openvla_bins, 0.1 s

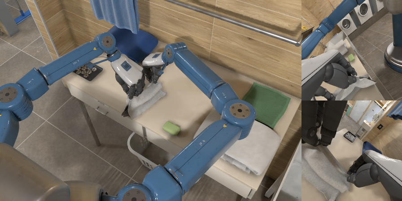R 15 -110 1514, 6 62 79, -80 -45 41, 0, tips 22 59 177, 31 78 179, 5 74 178, -18 73 173, -40 76 155. L -95 -30 1351, 7 62 78, -80 -43 41, 0, tips 20 -55 177, 31 -73 179, 5 -72 178, -18 -70 173, -39 -73 155. Camera 2051, -7 -62 -79

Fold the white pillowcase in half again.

128 128 128 128 128 128 47 128 121 128 128 131 127 128 134 128 128 134 128 129 132 127 128 128 128 128 128 128 0 128 128 128 128 128 128 128 128 128 128 128 128 128 128 128
